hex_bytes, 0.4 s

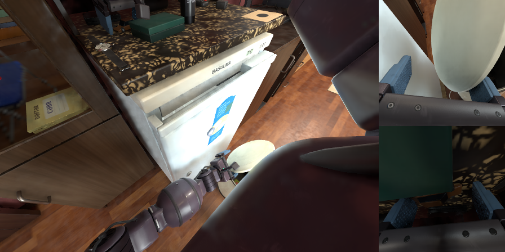R -195 114 468, -36 89 27, -62 -1 -79, 94. L 201 599 227, 75 33 57, 39 47 -79, 94. Camera 1065, 0 80 60, 100 0 0

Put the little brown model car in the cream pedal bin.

8147CC81B800800800583800800800800800800000
